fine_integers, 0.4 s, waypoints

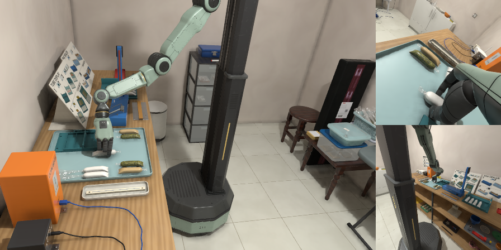R 575 362 24, 0 0 -100, -9 100 0, 14, tips 20 33 149, 20 80 150, 8 52 89, -13 49 79. Base. Camera 475 1508 836, -21 -84 -50, -98 18 9
57498,36248,2354,-1475,31351,-5,1384,1965,3323,14873,2025,8002,15032,831,5232,8944,-1338,4859,7926,0,0,0

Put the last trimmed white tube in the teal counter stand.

57471,36279,2234,-1473,31349,-56,586,1965,3822,14873,2130,7393,15032,826,5246,8949,-1342,4893,7893,0,3,-8
